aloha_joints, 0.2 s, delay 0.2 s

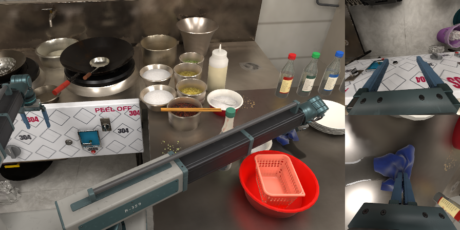R joints 65 224 224 26 -85 10, 510 -916 19, 43 10 -90, 87 21 44, 3. L joints 2 105 139 0 -90 -2, 694 194 -5, 0 0 -100, 0 100 0, 80. Torso joints 544. Camera -369 -336 863, 78 -7 -63, -10 -100 0
[0.038, 0.105, 0.139, -0.001, -1.572, -0.038, 1.00, 1.138, 0.224, 0.224, 0.454, -1.483, 0.179, 0.04, 0.544]

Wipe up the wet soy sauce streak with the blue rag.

[0.038, 0.105, 0.139, -0.001, -1.572, -0.038, 1.00, 1.169, 0.220, 0.220, 0.453, -1.498, 0.152, 0.07, 0.544]
